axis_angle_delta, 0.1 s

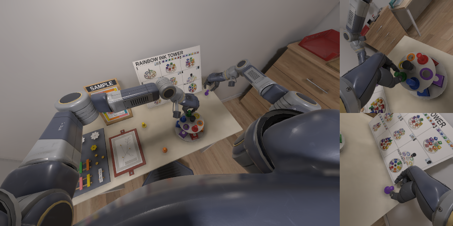R 544 -421 66, 3 4 -100, 65 75 6, 17, tips 15 25 125, 15 69 126, 6 43 74, -10 40 66, -21 39 59. L 372 -207 129, 5 -7 -100, 13 99 -6, 4, tips 16 -32 125, 17 -57 126, 7 -45 63, -10 -43 56, -22 -42 51. Base. Head -15 60. Camera 98 -20 661, 48 -13 -87, -26 -96 0

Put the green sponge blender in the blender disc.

right position: 0.0 0.0 -1.9; gripper: 0.8; thumb: 0.0 0.6 0.0; index: 0.0 -0.7 0.0; middle: 0.0 0.0 0.0; ring: 0.0 0.0 -0.1; little: 0.0 0.0 0.0
left position: 0.1 0.1 -0.6; gripper: 0.5; thumb: 0.0 0.2 0.0; index: 0.0 -0.2 0.0; middle: 0.0 0.0 0.0; ring: 0.0 0.0 0.0; little: 0.1 0.1 0.1
base: 0.0 0.0 0.0
head: 0.1 -0.1
